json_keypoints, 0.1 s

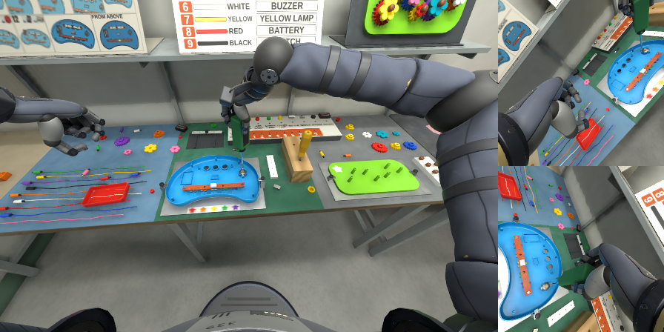R 542 34 234, 8 -5 -100, 68 73 2, 36, tips 13 20 124, 21 70 125, 4 72 126, -12 72 121, -28 67 109. L 419 360 269, 0 0 -100, -97 25 0, 7, tips 17 -31 106, 18 -63 108, 7 -43 74, -10 -41 66, -22 -39 59. Base. Head 0 49. Camera 126 0 533, 66 0 -75, 0 -100 0
{"right": {"points": [532.1, 40.1, 353.2, 523.2, 14.1, 233.1, 560.9, 54.8, 234.4], "thumb": [12.5, 20.4, 124.2], "index": [20.7, 70.4, 125.1], "middle": [3.8, 71.5, 125.6], "ring": [-12.1, 72.3, 121.4], "little": [-27.5, 67.5, 109.3]}, "left": {"points": [419.5, 359.8, 388.5, 406.4, 363.5, 268.5, 432.5, 356.8, 268.5], "thumb": [16.9, -31.1, 105.9], "index": [18.1, -62.9, 107.5], "middle": [6.5, -43.2, 74.0], "ring": [-9.6, -40.7, 65.8], "little": [-21.5, -39.1, 59.3]}, "base": [0.0, 0.0, 0.000], "head": [0.000, 0.851]}

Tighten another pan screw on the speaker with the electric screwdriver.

{"right": {"points": [534.3, 39.7, 343.3, 529.2, 18.6, 223.6, 556.7, 48.2, 224.0], "thumb": [15.3, 63.4, 107.2], "index": [20.7, 47.4, 118.1], "middle": [4.6, 58.0, 121.1], "ring": [-11.2, 63.9, 119.3], "little": [-27.4, 67.4, 109.3]}, "left": {"points": [421.1, 359.9, 387.9, 407.8, 363.6, 267.9, 434.0, 356.9, 267.9], "thumb": [17.0, -31.1, 105.8], "index": [17.7, -63.3, 108.4], "middle": [6.5, -43.3, 73.3], "ring": [-9.6, -40.7, 65.9], "little": [-21.2, -39.1, 58.6]}, "head": [0.002, 0.848]}
